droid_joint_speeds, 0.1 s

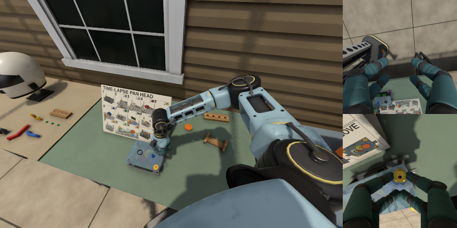R joints 81 45 -109 111 -101 65 46, 391 -131 88, -5 10 -99, -93 -38 1, 18, tips 18 -17 130, 19 17 130, -19 6 127, -19 -6 127. L joints 95 120 -68 126 -75 113 44, 236 472 371, 0 0 -100, 82 57 0, 40, tips 19 28 131, 19 -28 131, -19 -28 131, -19 27 131. Torso joints 797. Base. Head -30 48. Camera 120 -39 676, 58 -33 -74, -50 -87 0

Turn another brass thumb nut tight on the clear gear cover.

[-0.14, 0.05, 0.15, 0.07, -0.40, 0.06, 2.29, 0.97, 0.000, 0.000, 0.000, 0.000, 0.000, 0.000, 0.000, 0.000, 0.000, 0.000, 0.000, 0.000, 0.00, 0.00, 0.00, 0.00, 0.00, 0.00, 0.00, 0.64, 0.000, 0.000, 0.000, 0.000, 0.000, 0.000, 0.000, 0.000, 0.000, 0.000, 0.000, 0.000, 0.000, 0.000, 0.000, 0.00, 0.00, 0.00]
